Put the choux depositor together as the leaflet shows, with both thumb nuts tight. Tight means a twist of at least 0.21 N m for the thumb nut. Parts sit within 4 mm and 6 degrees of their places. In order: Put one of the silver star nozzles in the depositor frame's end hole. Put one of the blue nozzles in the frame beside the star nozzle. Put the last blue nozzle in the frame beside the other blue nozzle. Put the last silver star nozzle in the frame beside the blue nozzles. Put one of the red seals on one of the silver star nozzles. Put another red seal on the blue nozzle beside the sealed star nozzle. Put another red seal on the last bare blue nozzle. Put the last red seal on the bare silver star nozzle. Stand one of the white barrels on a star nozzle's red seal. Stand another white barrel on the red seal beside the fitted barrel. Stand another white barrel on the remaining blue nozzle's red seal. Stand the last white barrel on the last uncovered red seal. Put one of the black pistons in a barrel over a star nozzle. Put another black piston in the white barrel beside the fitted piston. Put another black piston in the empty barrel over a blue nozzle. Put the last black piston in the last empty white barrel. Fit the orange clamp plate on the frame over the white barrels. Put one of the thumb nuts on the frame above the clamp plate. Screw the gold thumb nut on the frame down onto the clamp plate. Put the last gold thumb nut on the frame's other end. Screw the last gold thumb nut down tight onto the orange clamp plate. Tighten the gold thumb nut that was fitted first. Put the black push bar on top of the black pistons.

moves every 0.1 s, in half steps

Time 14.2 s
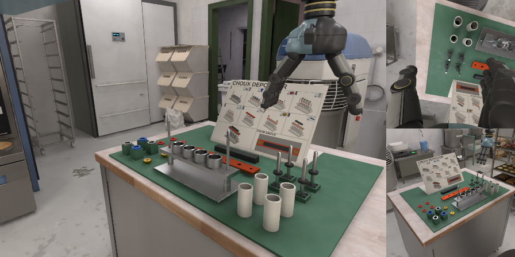C517 R566525385500600500418500558152t500408676i530590678m500590678r470590678e532350353

hold
Ri500503499r500503499
Ri500513494r500513494
Ri500520490r500520490
Ri500528483r500528483
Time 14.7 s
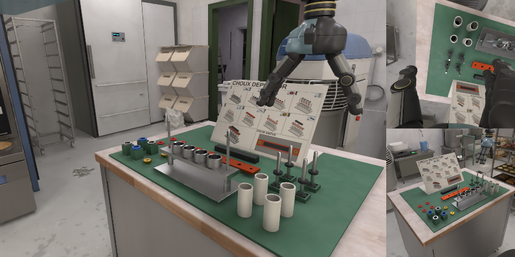C517 R566525385500600500418500558152t500408676i530606671m500590678r470606671e532350353

Ri500522485r500522485
Ri500512491r500512491
Ri500506495r500506495
Ri500503497r500503497
hold
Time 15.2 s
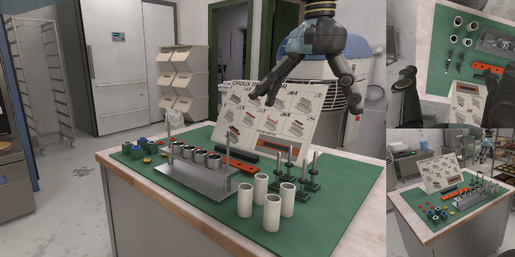C517 R566525384500600500418500558152t500407676i530623658m500590678r470623658e532350353

R488500507t500504500m500497500
R471500518t500507500m500493500
R445500537500504500500t500510500m500490500
R422500553500508500500t500510499m500490499
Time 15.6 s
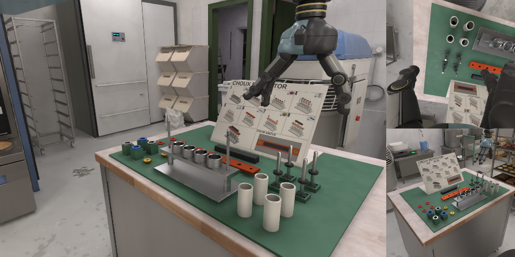C517 R560525388500600500419500559145t500414676i530621660m500583679r470621660e529349356

R408500564500512500500t500510499m500490499
R401500569500514500500t500508500m500490500
R401500569500520500500t500507500m500490500
R400502567500524500500t500506500m500489500
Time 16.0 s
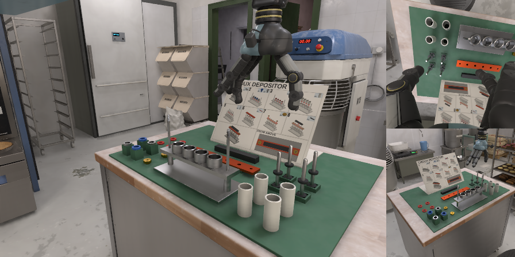C517 R541525401500600500426500567122t500425676i530621660m500570678r470621660e516348368

R400502567500528500500t500507500m500489500
R399504568500530500500t500507500m500489500
R400506567500532500500t500508500m500489500e411506558
R400506567500534500500t500508500m500488500e409510554
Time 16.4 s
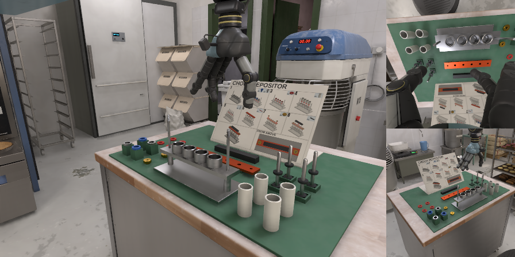C517 R521526415500600500442500581101t500432676i530621660m500556678r470621660e499349380

R402508566500536500500t500509499m500488497e409512550
R400510567501538502500t500509500m500488492e408516548
R400512567501538502500t500509500m500489488e405518545
R403512568500538500500t500509500m500490485e405522540
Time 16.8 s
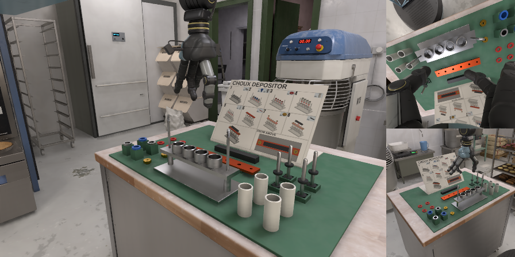C517 R501528428500600500466500594075t500442676i530621660m500540670r470621660e479352390

R402516566500536500500t500509500m500496493e406526538
R402518566502536499500t500510496m500496495e405530536
R403520568502536499500t500510491m500497498e405532533
R402524566500534500500t500511486e406538530
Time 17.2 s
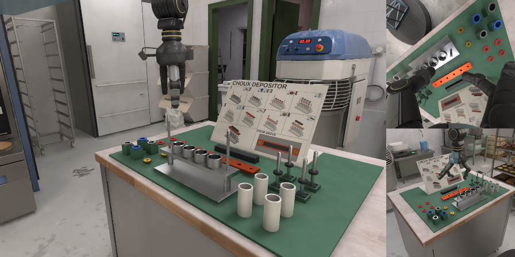C517 R481532442500600500492500600057t500454673i530621660m500534661r470621660e460358398

R404528565500532500500t500511485e408542529
R404532562502530499500t500504493e411548527
R407536563503526501500t500501496e416552524
R409542562503522501500t500500498e420560524
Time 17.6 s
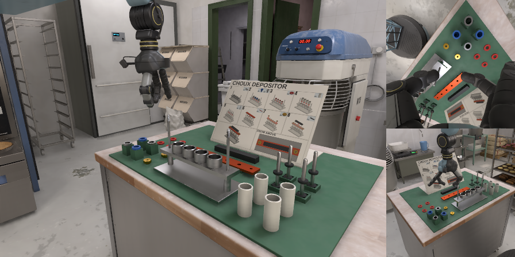C517 R461538455500600499513501599046t500463659i530621660m500532660r470621660e441368403

R412548562503520501500t500502499
R414556558502516499500t500500502m500498499
R421568554500512500500t500502502i500502498m500493498r500502498
R426578548501508502500t500500499i500504497m500500499r500504497
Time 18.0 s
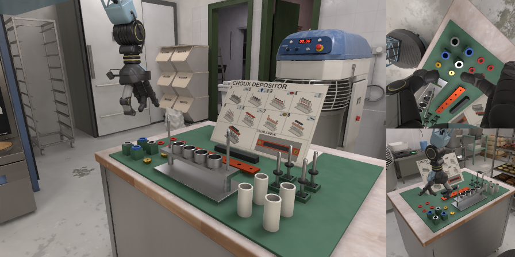C517 R444549467500600499525501597043t500464659i530621660m500530659r470621660e426383408

R440590540t500501499m500499500
R454598531503502501500t500501499m500504501
R471592518m500502501
R485572510e493562516
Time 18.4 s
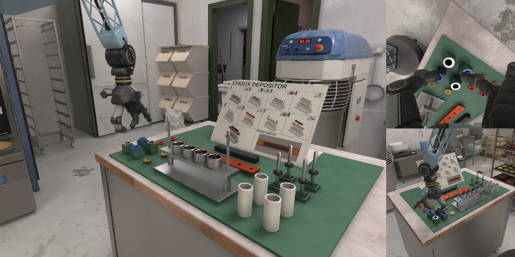C517 R433568474500600499528501596043t500465658i530624657m500531660r470624657e420401414

R498544504e501534509
Re503514505
R502502499
hold
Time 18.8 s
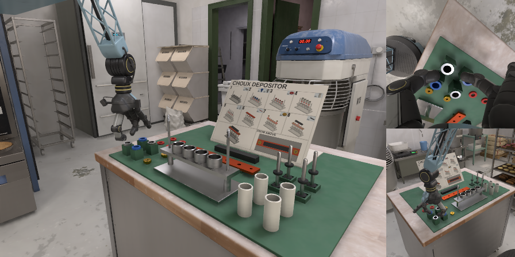C517 R433574474500600500528500596043t500465658i530625657m500532660r470625657e420406415

R502500499
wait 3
R502498499
hold
hold
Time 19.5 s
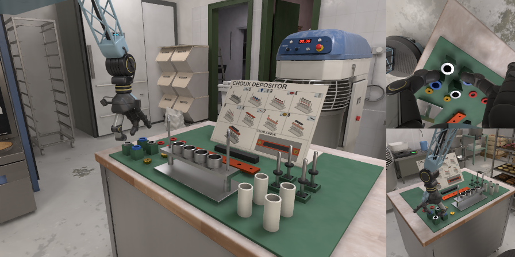C517 R433574474500600500528500596043t500465658i530625657m500532660r470625657e420406415

R500502500
R499508494
R496518490t500504500m500498500
R496526490t500507500m500495500
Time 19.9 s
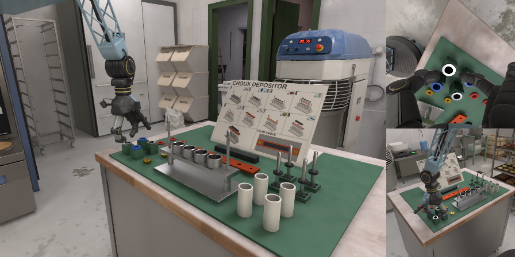C517 R433576473500600500528500596041t500466658i530625657m500531660r470625657e420407415

R500530496t500510500m500492500
R501522497t500511499m500490500
Rt500510499m500490500
Rt500498499i500499501m500499499r500499501
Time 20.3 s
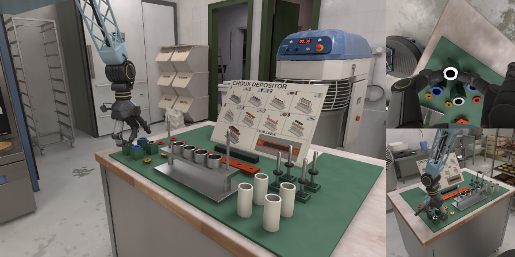C517 R433580472500600500528500596026t500474659i530625657m500524661r470625657e420410416

Rt500498498i500496504m500497497r500496504
Ri500493506r500493506
Rt500503499m500495499
Rm500496500
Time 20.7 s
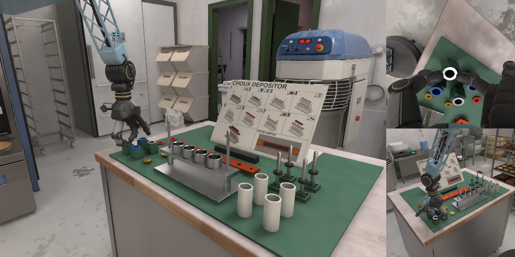C517 R433580472500600500528500596026t500473657i530618662m500522659r470618662e420410416

R500500500i500496503r500496503
Rt500504498i500495503m500494498r500495503
Rt500505498i500494504r500495504
Ri500494504m500493497r500494504
Rt500506498i500493505m500492497r500493505
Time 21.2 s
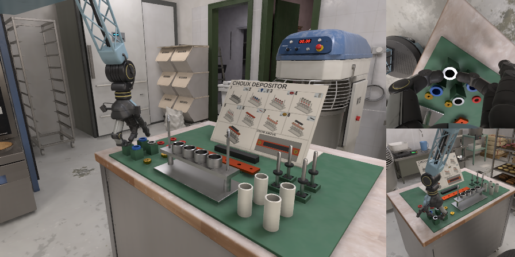C517 R433580472500600500528500596025t500473658i530611667m500522659r470611667e420410416

Ri500492505m500491497r500495503
R500494500t500507497i500493504m500490496r500495503
R500478500i500495503r500495503
R500460500t500508497i500494503m500488495r500494503
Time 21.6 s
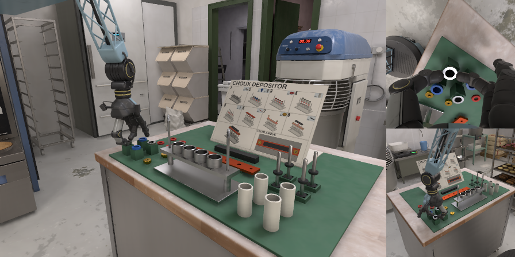C517 R432577473500600500528500596025t500473658i530603672m500522660r470605671e420409416

R500446500i500494503r500494503
R504432495i500495503r500494503
R508414495i500496502m500488494r500494503
R519402486e500414469
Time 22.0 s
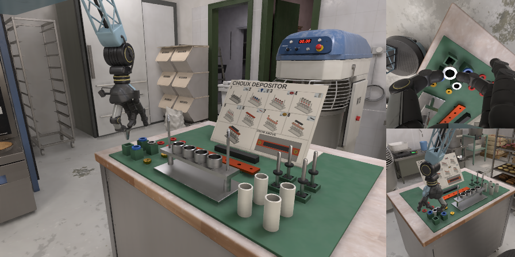C517 R433562472500600501528499596025t500473659i530597676m500521660r470598675e421397412

R532398473
R549404458500502500500
R563416446497506499500i500499500r500498501
R574434437497510499500
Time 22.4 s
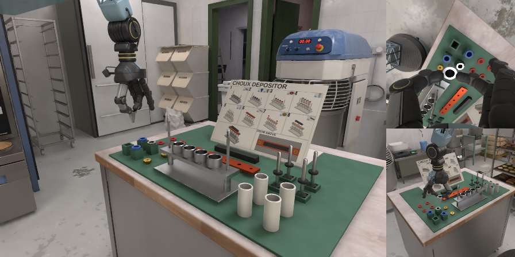C517 R444544463500600501530499595025t500473659i530595676m500521660r470595676e425378406

R580448431497512499500
R585458428498516501500
R587468424498518501500e553450479
R589476423497522499500e552460482
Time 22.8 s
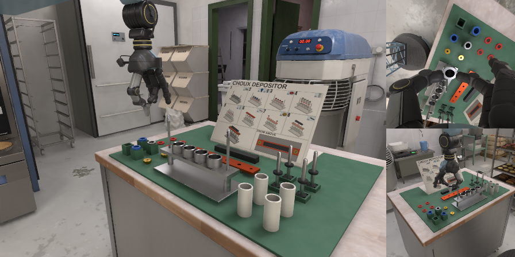C517 R461536448500600501541499591025t500473659i530595676m500521660r470595676e437365401

R589482423497524499500e559466485
R590488425499524498500e570468487
R591494422500524500500e573474488
R591496422498524501500e577478487
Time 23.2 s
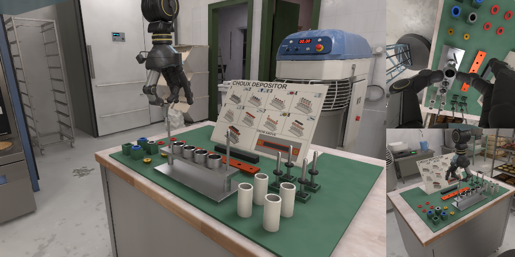C517 R477534435500600501554499584025t500473659i530595676m500521660r470595676e451358397

R591500422498524501500
R589504423499522498500
R591510422499518498500
R584518427498516501500
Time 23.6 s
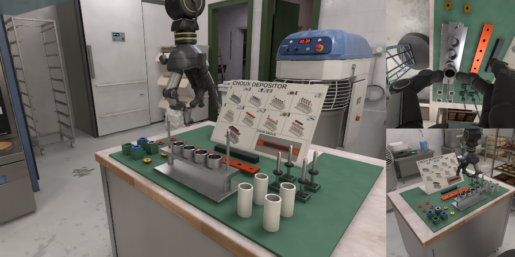C517 R495535419500600500566499575025t500473659i530595676m500521660r470595676e470355394

R579528434498512501500e603514492
R569538441498508501500e605524494
R558554450500506500500e610538495
R549566458e617552495
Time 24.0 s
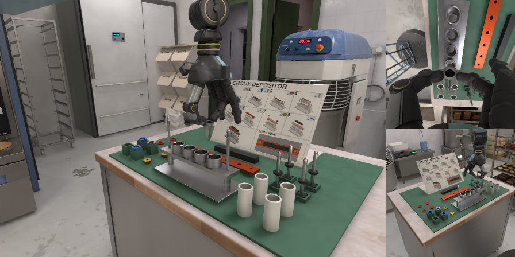C517 R510544406500600500572500570025t500473659i530595676m500521660r470595677e492360393

R533566470
R518556487
R504534495
R499514498
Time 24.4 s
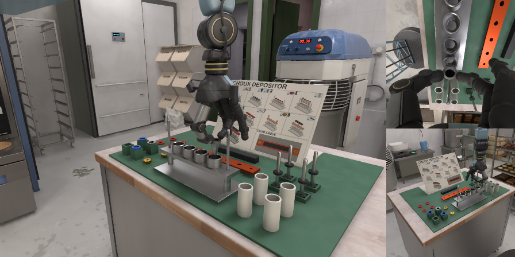C517 R514554403500600500572500570025t500473659i530595676m500521660r470595677e507370394

R500500500
hold
hold
R500514500
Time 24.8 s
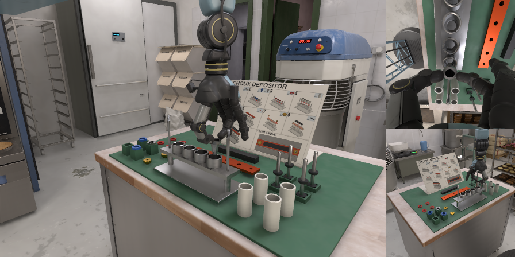C517 R514554403500600500572500570025t500473659i530595676m500521660r470595677e508370393

R499528498
R499540498
R500544500
R500540500
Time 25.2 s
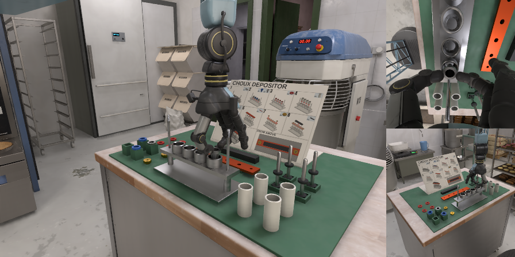C517 R514561403500600500572500570025t500473659i530595676m500521660r470595677e513376395

R499530498t500506497m500491496
R500518500t500502499m500497499
R500508500t500499500m500501500
hold
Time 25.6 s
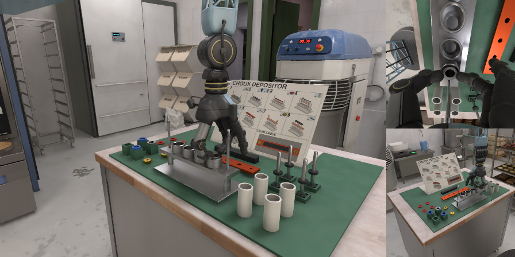C517 R514566403500600500572500570025t500473658i530595676m500522660r470595677e516381396

Rt500498500m500501500
Rm500502500
Rt500495500m500504500
Rt500492500i500510495m500508500r500510495
Rt500490500i500517491m500508500r500517491
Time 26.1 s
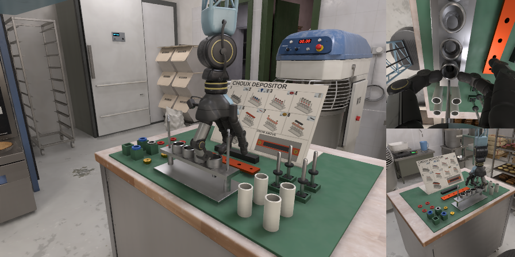C517 R514566403500600500572500570033t500469658i530597675m500526660r470596676e516381396

Ri500517490r500519489
Rt500498500i500516489r500516489
Rt500502500i500513490r500512491
Ri500510493r500510492
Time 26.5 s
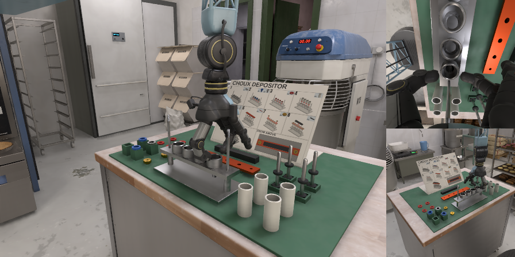C517 R514566403500600500572500570044t500464658i530617662m500531660r470618663e516381395

R497500499i500506495
Ri500503497r500503497
R500500500t500501500
Ri500503497r500501499
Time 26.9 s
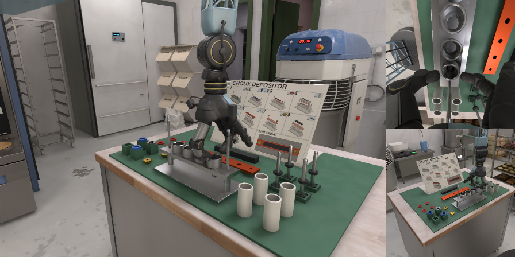C517 R513566403500600500572500570043t500466658i530620661m500531660r470623658e516381396

Ri500503497
R500498500i500503497m500501500r500501499
R500494500
R497476502i500503497
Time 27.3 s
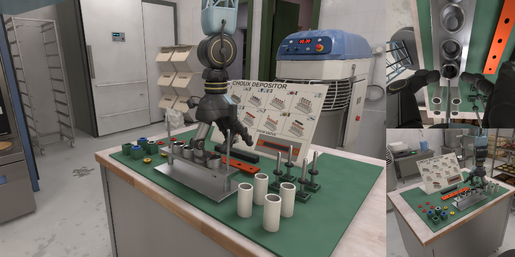C517 R514565403500600500572500570043t500466658i530618663m500532660r470624657e516381395

R492450505i500503497
R478428518500502500500
R459422533500504500500i500505496
R442426548499506498500e371436512
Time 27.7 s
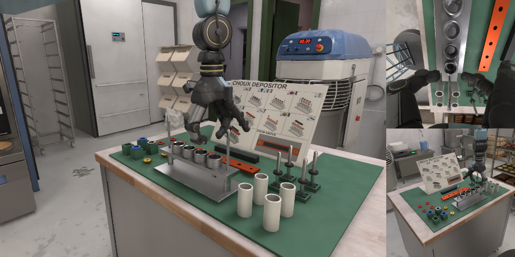C517 R511555406500600501572500569043t500466658i530616665m500532660r470625657e503369395

R428440559499510498500i500505496e366452515
R419452567499514498500i500505496e365466518
R410462575500520500500i500504496e370478518
R410476575498522501500e387492516
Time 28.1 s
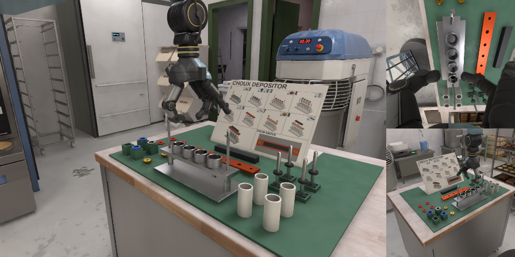C517 R494542419500600501579499561043t500466658i530622660m500532660r470625657e478361398

R412484574500526500500i500504496e390502517
R413490573500526500500e387508516
R407494574500528500500e384516514
R406498575500528500500e383524512
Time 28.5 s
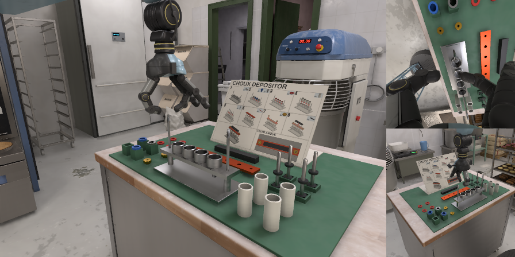C517 R478540432500600500588500548043t500466658i530621660m500532660r470625657e455362401

R408506576500526500500
R410518575502524499500
R415536572502520499500
R419552567502514499500i500505496
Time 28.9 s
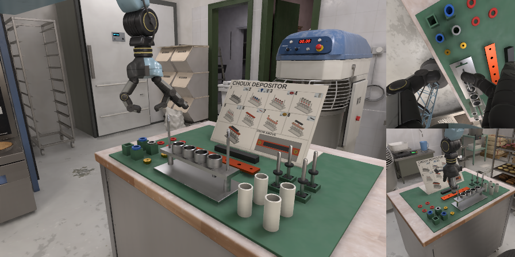C517 R457543449500600500596500529043t500466658i530621660m500532660r470625657e433371404

R433574556500510500500
R446592546i500503497
R465604531503502501500
R477604519
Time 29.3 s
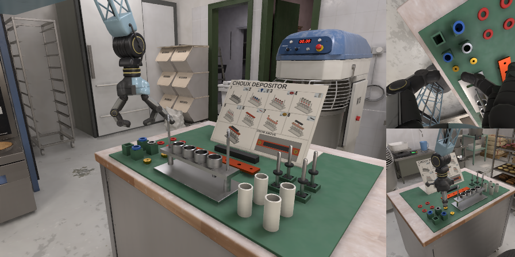C517 R446558459501600499597500524043t500466658i530625657m500532660r470625657e424389411

R491586508
R497560502
R502530499
hold
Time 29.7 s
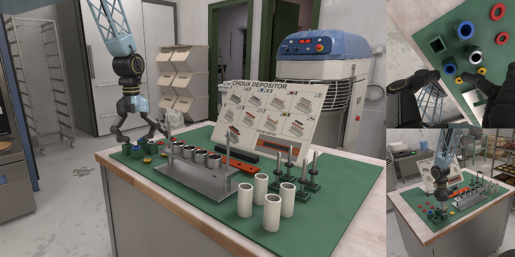C517 R444574461500600500597500524043t500466658i530625656m500532660r470625657e425400415

R502500499
hold
hold
R500506500
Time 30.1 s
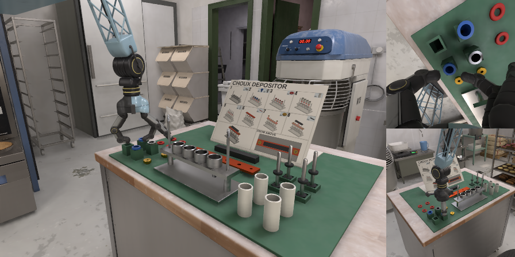C517 R444574461500600500597500524043t500466658i530625656m500532660r470625657e426400415

R499514498t500501500
R499524498t500505500m500496500
R500528500t500508500m500493500
R500522500t500511500m500490500
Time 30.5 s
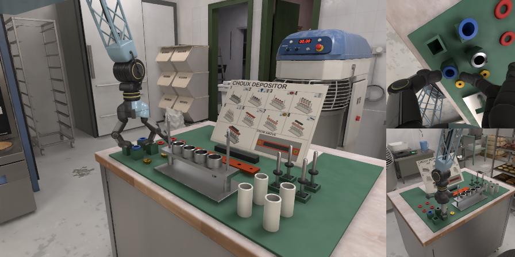C517 R444579460500600500597500524033t500471658i530625656m500528660r470625657e426404416

R502512499t500510500m500489500
Rt500498500i500499501m500499500
Rt500498499i500497503m500497498r500497502
Rt500499498i500493506m500497497r500494505
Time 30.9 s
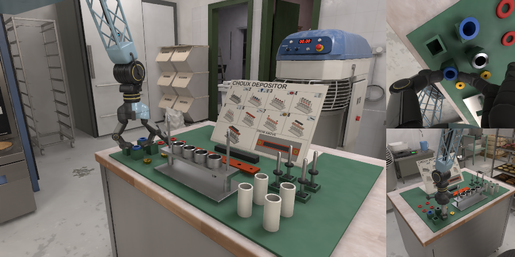C517 R444580460500600500597500524028t500473658i530624658m500523660r470623658e426405416

Rt500503499m500495498r500494505
Rm500496499r500495504
Ri500495504r500495504
R500500500t500503499i500495504r500495504
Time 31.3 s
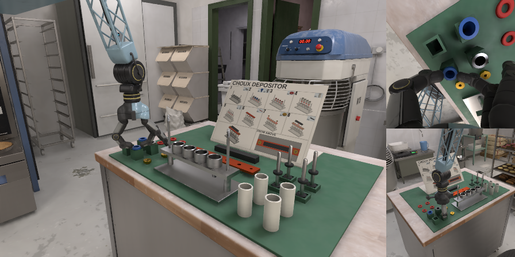C517 R444580460500600500597500524026t500473658i530618663m500522659r470617663e426405416

Rr500495504
hold
hold
R500486500
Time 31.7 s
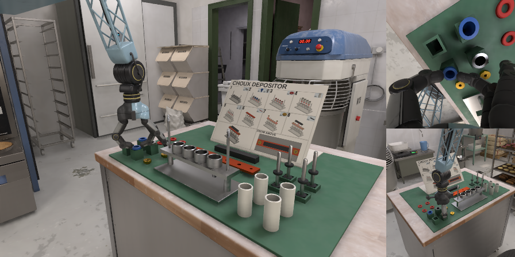C517 R444580460500600500597500524026t500474657i530614666m500522659r470612667e426405416

R500470500
R500452500
R502440499t500504499i500499501m500495499r500498501
R503422498i500498501m500494498r500496502e487438475
